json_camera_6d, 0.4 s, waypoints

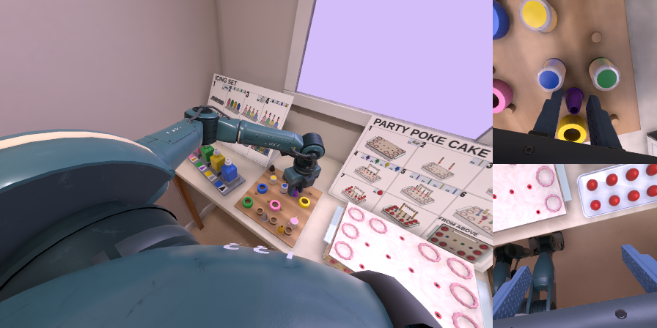R 451 229 109, 0 69 72, 79 44 -43, 110. L 179 98 601, 0 70 72, 92 -28 27, 30. Base. Head 38 46. Camera 531, 0 -69 -72
{"right": {"position": [0.451, 0.229, 0.109], "rotation": [0.616, -0.567, 0.546, 0.787, 0.444, -0.427], "gripper": 0.110}, "left": {"position": [0.179, 0.098, 0.601], "rotation": [-0.386, -0.659, 0.645, 0.922, -0.279, 0.267], "gripper": 0.030}, "base": [0.000, 0.000, 0.000], "head": [0.664, 0.804]}

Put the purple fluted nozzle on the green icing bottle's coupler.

{"right": {"position": [0.451, 0.230, 0.110], "rotation": [0.616, -0.567, 0.546, 0.788, 0.444, -0.427], "gripper": 0.110}, "left": {"position": [0.181, 0.104, 0.604], "rotation": [-0.386, -0.662, 0.642, 0.923, -0.275, 0.271], "gripper": 0.030}, "base": [0.000, 0.000, 0.000], "head": [0.662, 0.804]}
